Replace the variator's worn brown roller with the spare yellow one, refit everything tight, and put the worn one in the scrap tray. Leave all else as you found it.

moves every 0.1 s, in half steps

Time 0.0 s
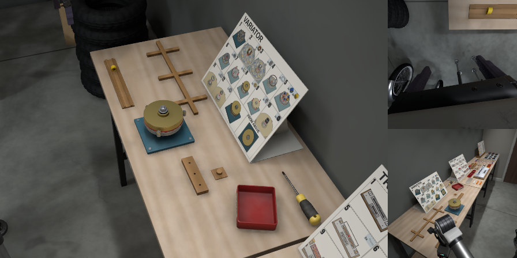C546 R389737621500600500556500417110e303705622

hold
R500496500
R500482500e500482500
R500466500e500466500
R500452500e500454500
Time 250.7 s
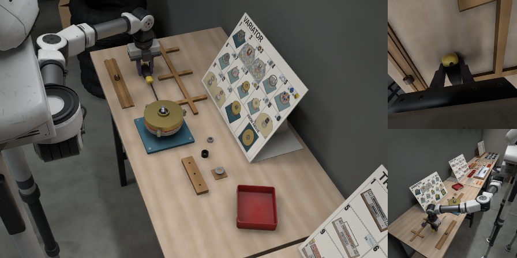C546 R461783599500600500594500534032e402710532

R502478499511500504500
R505458496521500509500
R512438495530500511500
R529428494539498514500
R551424495546498516500e516440500
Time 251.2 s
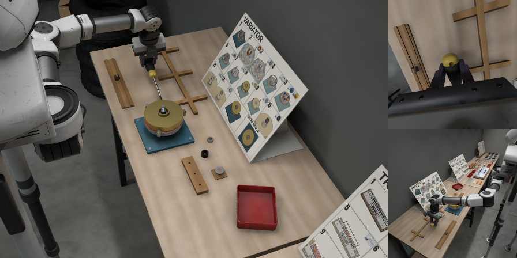C546 R466769598490596526594500535032e398699531

R564430495547498518500
R563438496544498517500
R550450491540498516500
R534464478536498514500
R522478470528500510500
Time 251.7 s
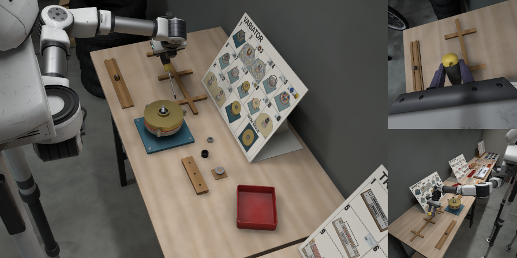C546 R479755595477577559593500536032e409687531

R515486468518500508500
R514482464501500502500
R519476457482500492500
R521468448464500486500
R526466432449500481500e482504497
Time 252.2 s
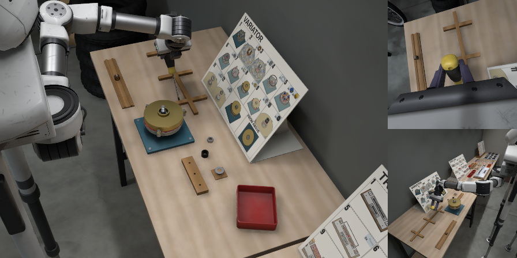C546 R484749583480584550593500536032e410683531

R526468427445500479500
R530476418442500479500
R533482419445500479500
R532490427449500481500
R527498445457500484500
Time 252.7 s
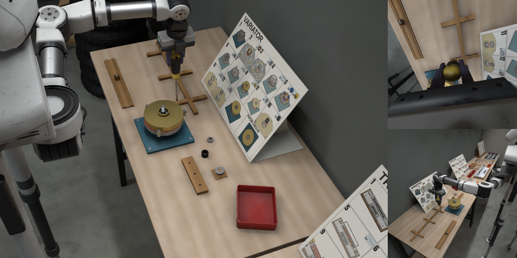C546 R491744565495599509593501536032e407687531

R520500462471500488500
R512502477482500492500
R505500488
hold
hold
hold
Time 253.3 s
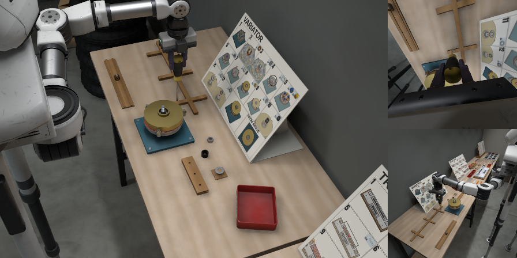C546 R492744561499600501593501536031e407689532

R500490500496496498500
R498478501497488500500
R500470494499464498500
R502472487499436498500
R504470483500412500500
